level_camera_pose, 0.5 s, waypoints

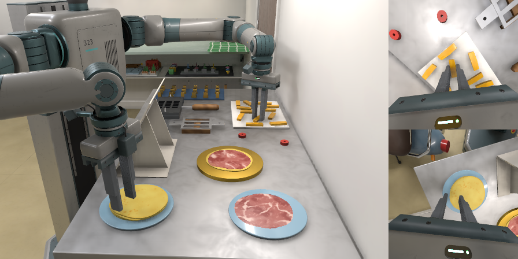R -162 421 586, 2 100 4, 46 -5 89, 36. L 228 455 1127, 0 100 0, -82 0 57, 18. Camera 478, -1 41 91, 100 2 0
R459605396502600504546495589036 L557614532500600500418500557018

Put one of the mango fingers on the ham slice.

L553600520500600500418500557015
